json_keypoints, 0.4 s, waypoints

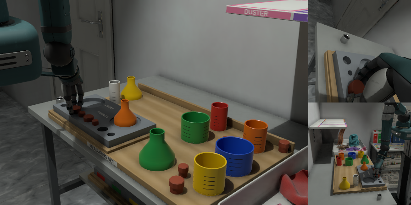R 391 337 65, 0 0 -100, 72 69 0, 30, tips 15 23 124, 21 68 125, 4 69 126. Base. Camera -62 -587 477, 61 71 -37, 76 -65 1
{"arm": {"points": [391.3, 337.3, 184.9, 372.7, 319.9, 65.0, 409.2, 354.5, 64.8], "thumb": [15.4, 23.3, 124.3], "index": [21.4, 67.8, 125.3], "middle": [3.8, 69.4, 125.6]}, "base": [0.0, 0.0, 0.000]}

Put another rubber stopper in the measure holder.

{"arm": {"points": [391.2, 337.6, 184.7, 369.9, 317.4, 64.8, 412.0, 357.3, 64.6], "thumb": [15.6, 18.4, 124.5], "index": [21.2, 72.1, 125.3], "middle": [3.7, 74.4, 125.6]}, "base": [0.2, 0.0, 0.000]}
